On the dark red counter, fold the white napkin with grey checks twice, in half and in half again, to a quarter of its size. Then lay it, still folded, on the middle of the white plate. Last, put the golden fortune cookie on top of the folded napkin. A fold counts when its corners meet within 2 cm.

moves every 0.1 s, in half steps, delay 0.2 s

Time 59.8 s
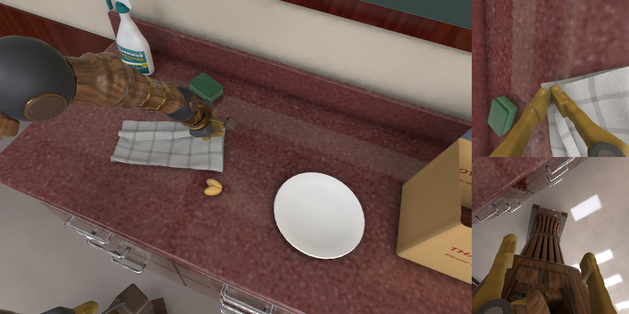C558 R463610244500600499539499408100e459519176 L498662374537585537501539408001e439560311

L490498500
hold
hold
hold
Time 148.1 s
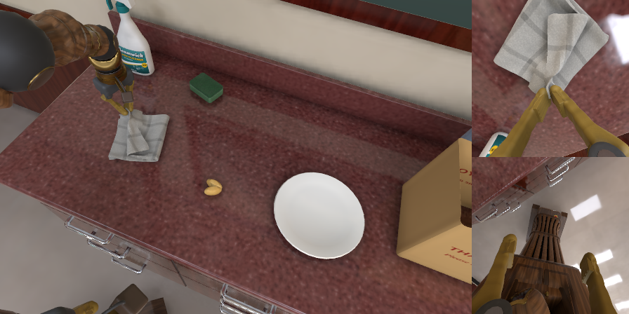C558 R463610244500600499539499408100e459519176 L433659385500600500439500421001e429560322

L496490504500454500500
L494488502500456500500
L494488502500458500500
L494490502500464498500
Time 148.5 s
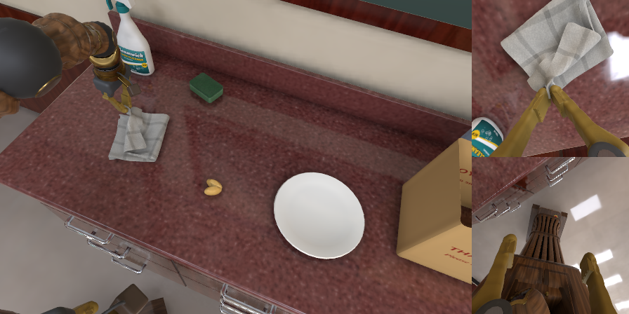C558 R463610244500600499539499408100e459519176 L432657386499600500462500407001e431562321

L494494502500476498500
hold
L496496498
hold
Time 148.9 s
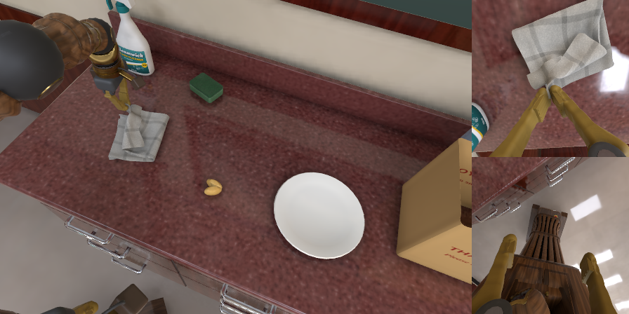C558 R463610244500600499539499408100e458519176 L432656387500600500481500402001e432562320

hold
hold
hold
L498498498
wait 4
L496498498500502500500
L496498498500520500500
L496498498500546500500
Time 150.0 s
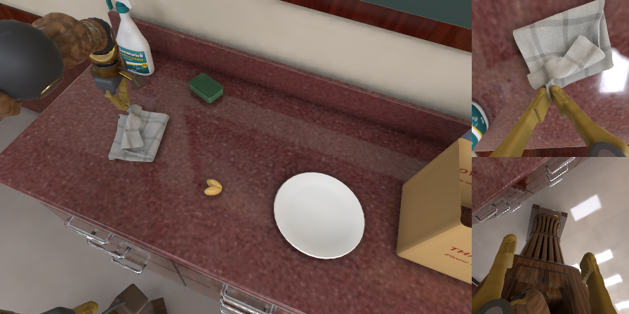C558 R463610244500600499539499408100e459519176 L432656387500600500481500402001e432562320

L496498498502578500500
L496498498502602500500e494508510
L496496498500618500500
L498496498500622500500
